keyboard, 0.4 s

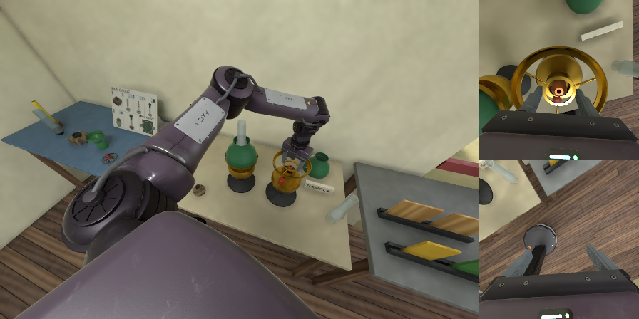R 446 279 -92, 0 100 0, 72 0 -69, 110. L 231 548 464, 0 100 0, 74 0 -67, 66. Base. Head 44 48. Camera 797, 0 74 67, 100 0 0

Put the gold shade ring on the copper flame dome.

L> d1 f10 x10
